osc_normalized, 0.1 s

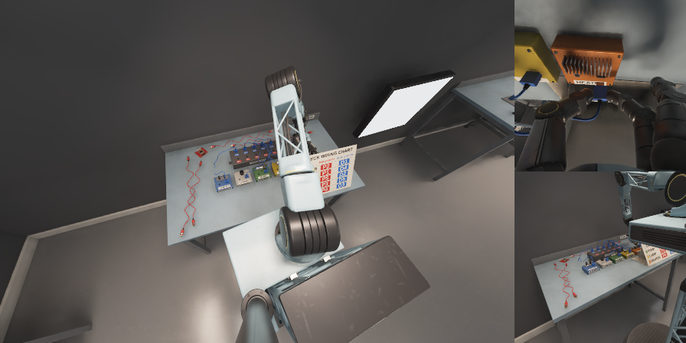R 530 -391 938, -58 5 -81, -9 -100 0, 21, tips 0 -23 176, 30 94 177, 0 21 178, -30 95 176. Camera 3 176 1889, 49 -21 -85, -40 -92 0

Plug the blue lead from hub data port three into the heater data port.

[0.003, -0.001, -0.010, -0.003, 0.009, 0.000, 0.93, 0.000, 0.000, 0.000, 0.000, 0.000, 0.000, 0.000, 0.000, 0.000, 0.000, 0.000, 0.000]
